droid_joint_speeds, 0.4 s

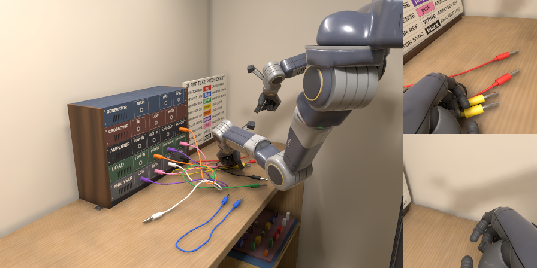R joints 71 98 -106 109 49 -84 149, 472 -437 1007, 43 -4 -90, -8 -100 0, 12, tips 17 28 107, 17 66 108, 7 44 74, -10 41 66, -21 39 59. L joints -48 40 21 52 20 -59 -13, 467 -234 831, -30 -32 -90, -73 69 0, 10, tips 17 -29 107, 17 -65 108, 6 -43 73, -10 -40 65, -22 -39 59. Torso joints 613. Base. Camera -5 840 1311, 49 -82 -28, -86 -51 -1

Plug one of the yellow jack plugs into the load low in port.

[0.00, 0.00, 0.00, 0.00, 0.00, 0.00, 0.00, 0.87, 0.000, 0.000, 0.000, 0.000, 0.000, 0.000, 0.000, 0.000, 0.000, 0.000, 0.000, 0.000, 0.000, 0.000, 0.000, 0.00, 0.02, 0.00, -0.03, 0.00, 0.01, 0.00, 0.88, -0.001, 0.000, -0.003, 0.002, 0.003, 0.000, 0.000, -0.003, 0.002, 0.000, 0.000, 0.000, 0.000, 0.000, 0.000, 0.000, 0.000, 0.000, 0.000]
